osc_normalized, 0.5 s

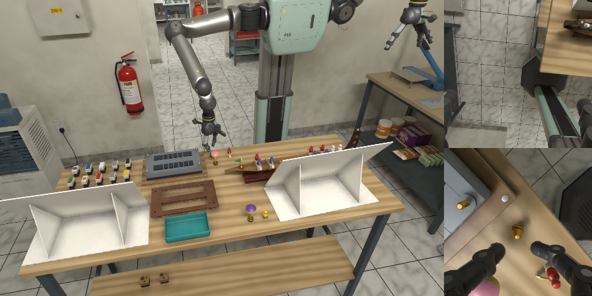R 328 -486 64, 0 0 -100, -77 63 0, 27, tips 0 -23 145, 23 103 129, 0 21 146, -23 102 129. L 418 341 497, 0 0 -100, 0 -100 0, 126, tips 0 76 145, 23 -102 129, 0 -74 147, -23 -102 129. Base. Camera 1442 -633 850, -80 15 -58, 20 98 -3

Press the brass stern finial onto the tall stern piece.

[-0.012, 0.004, -0.119, 0.000, 0.000, 0.000, 0.57, 0.000, 0.000, 0.000, 0.000, 0.000, 0.000, 0.000, 0.000, 0.000, 0.000, 0.000, 0.000, 0.000, 0.000, 0.000, 0.000, 0.000, 0.000, -1.00, 0.000, 0.000, 0.000, 0.000, 0.000, 0.000, 0.000, 0.000, 0.000, 0.000, 0.000, 0.000, 0.000, 0.000, 0.000]
